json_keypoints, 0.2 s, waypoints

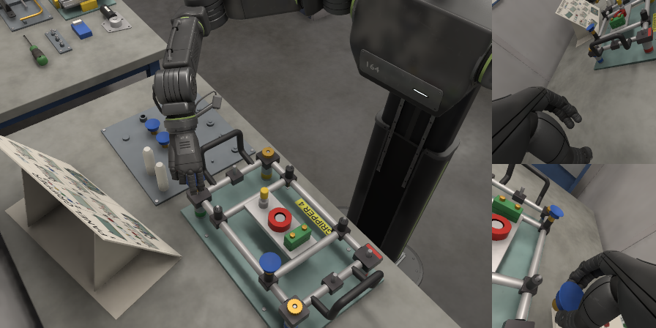R 533 -182 184, 0 0 -100, 56 83 0, 27, tips 13 17 105, 20 57 105, 6 57 105, -8 35 51, -18 34 47. L 435 507 234, 0 0 -100, -64 77 0, 32, tips 12 -17 104, 20 -61 106, 5 -62 105, -8 -34 55, -18 -33 50. Base. Camera 891 315 943, -47 -46 -76, -71 70 1
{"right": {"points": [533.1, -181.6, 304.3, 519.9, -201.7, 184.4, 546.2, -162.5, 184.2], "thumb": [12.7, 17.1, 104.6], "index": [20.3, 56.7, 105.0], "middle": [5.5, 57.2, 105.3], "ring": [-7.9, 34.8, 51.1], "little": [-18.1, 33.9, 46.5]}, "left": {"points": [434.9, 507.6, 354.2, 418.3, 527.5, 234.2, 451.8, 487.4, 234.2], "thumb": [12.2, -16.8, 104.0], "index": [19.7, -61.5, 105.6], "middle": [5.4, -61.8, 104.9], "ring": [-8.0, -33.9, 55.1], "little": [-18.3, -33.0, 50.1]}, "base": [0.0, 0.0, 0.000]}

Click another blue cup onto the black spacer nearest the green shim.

{"right": {"points": [519.9, -142.5, 301.7, 511.1, -155.9, 181.7, 529.2, -128.9, 181.8], "thumb": [13.4, 21.9, 103.5], "index": [20.0, 54.5, 104.5], "middle": [5.4, 54.9, 104.2], "ring": [-8.0, 34.9, 50.9], "little": [-18.0, 33.9, 46.5]}, "left": {"points": [434.7, 507.7, 354.2, 418.1, 527.6, 234.2, 451.6, 487.6, 234.2]}, "base": [0.0, -0.1, 0.000]}
